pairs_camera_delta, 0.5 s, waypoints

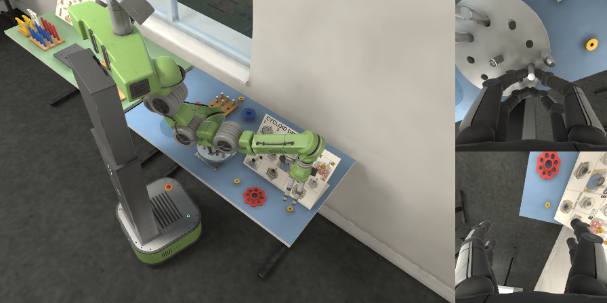R 268 133 1338, -4 63 78, 43 -69 58, 126, tips 18 -74 147, 18 74 147, -18 74 147, -18 -74 147. L -67 -3 1727, -4 63 78, 41 72 -56, 7, tips 19 11 146, 18 -11 146, -18 -7 146, -18 3 146. Base. Camera 1462, 4 -62 -78

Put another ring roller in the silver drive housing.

R: position x=+0 y=+0 z=+0 | L: position x=+1 y=+3 z=+4 grip=-7 thumb thumb_x=+0 thumb_y=-12 thumb_z=-5 index index_x=+0 index_y=+19 index_z=-9 middle middle_x=+0 middle_y=+18 middle_z=-9 ring ring_x=+0 ring_y=-19 ring_z=-10 | base forward=+0 left=+0 turn_left=+0.0
